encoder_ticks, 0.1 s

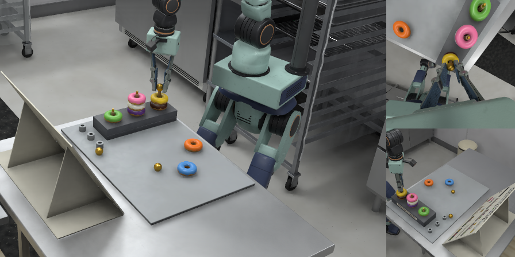R joints 9 9 -11 121 2 51 -46, 389 -122 133, 0 0 -100, 43 -91 0, 21. Torso joints 343. Base. Camera 1871 941 1098, -72 -45 -52, -57 81 9
2148,2148,1927,3424,2071,2624,1528,21,343,0,0,2048

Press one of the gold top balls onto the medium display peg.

2149,2155,1927,3430,2073,2611,1525,0,343,0,0,2048
